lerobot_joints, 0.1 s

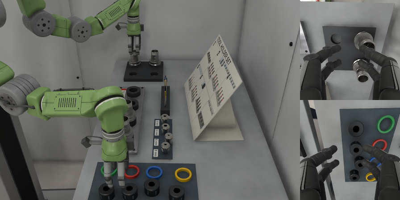R joints 25 -27 77 55 49 -132 -63, 429 -354 121, 1 0 -100, 6 100 0, 52, tips 18 -34 147, 18 34 147, -18 34 147, -18 -34 147. L joints 38 7 47 56 126 140 -6, 455 488 131, -1 -1 -100, 7 100 -1, 38, tips 19 27 146, 18 -27 146, -18 -27 146, -18 27 146. Torso joints 823. Base. Camera 532 -1003 812, 0 83 -55, 100 -1 -3
{"right_j1.pos": 24.5, "right_j2.pos": -27.0, "right_j3.pos": 77.1, "right_j4.pos": 54.8, "right_j5.pos": 48.6, "right_j6.pos": -132.0, "right_j7.pos": -62.8, "right_grip.pos": 42, "right_thumb_x.pos": 18.4, "right_thumb_y.pos": -34.4, "right_thumb_z.pos": 146.7, "right_index_x.pos": 18.4, "right_index_y.pos": 34.0, "right_index_z.pos": 146.7, "right_middle_x.pos": -18.4, "right_middle_y.pos": 34.0, "right_middle_z.pos": 146.7, "right_ring_x.pos": -18.4, "right_ring_y.pos": -34.0, "right_ring_z.pos": 146.7, "left_j1.pos": 38.0, "left_j2.pos": 6.5, "left_j3.pos": 46.5, "left_j4.pos": 55.6, "left_j5.pos": 126.0, "left_j6.pos": 140.4, "left_j7.pos": -6.1, "left_grip.pos": 30, "left_thumb_x.pos": 18.6, "left_thumb_y.pos": 26.8, "left_thumb_z.pos": 146.1, "left_index_x.pos": 18.4, "left_index_y.pos": -27.0, "left_index_z.pos": 146.2, "left_middle_x.pos": -18.4, "left_middle_y.pos": -26.9, "left_middle_z.pos": 146.4, "left_ring_x.pos": -18.4, "left_ring_y.pos": 26.9, "left_ring_z.pos": 146.2, "t1.pos": 823.2, "forward.pos": 0.0, "left.pos": 0.0, "turn_left.pos": 0.0}

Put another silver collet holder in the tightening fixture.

{"right_j1.pos": 24.5, "right_j2.pos": -26.9, "right_j3.pos": 77.1, "right_j4.pos": 54.8, "right_j5.pos": 48.6, "right_j6.pos": -132.0, "right_j7.pos": -62.8, "right_grip.pos": 42, "right_thumb_x.pos": 18.4, "right_thumb_y.pos": -34.7, "right_thumb_z.pos": 146.4, "right_index_x.pos": 18.4, "right_index_y.pos": 34.4, "right_index_z.pos": 146.9, "right_middle_x.pos": -18.4, "right_middle_y.pos": 34.4, "right_middle_z.pos": 146.9, "right_ring_x.pos": -18.4, "right_ring_y.pos": -34.4, "right_ring_z.pos": 147.0, "left_j1.pos": 41.8, "left_j2.pos": 11.2, "left_j3.pos": 42.1, "left_j4.pos": 53.5, "left_j5.pos": 129.2, "left_j6.pos": 135.9, "left_j7.pos": -6.2, "left_grip.pos": 30, "left_thumb_x.pos": 18.3, "left_thumb_y.pos": 26.9, "left_thumb_z.pos": 146.1, "left_index_x.pos": 18.4, "left_index_y.pos": -26.9, "left_index_z.pos": 146.0, "left_middle_x.pos": -18.4, "left_middle_y.pos": -26.5, "left_middle_z.pos": 146.3, "left_ring_x.pos": -18.4, "left_ring_y.pos": 26.7, "left_ring_z.pos": 146.1, "t1.pos": 823.2, "forward.pos": 0.1, "left.pos": -0.1, "turn_left.pos": 0.0}
